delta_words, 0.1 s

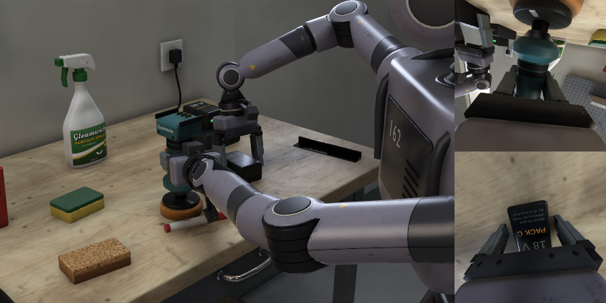R 32 590 1356, 12 98 -18, -80 -1 -60, 94. L -95 497 1186, -36 18 91, -93 -1 -37, 52. Camera 616, 0 38 93, 100 0 0

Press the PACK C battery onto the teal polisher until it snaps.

R right 0 cw 1 close 40 L down 1 tipaway 0 close 10
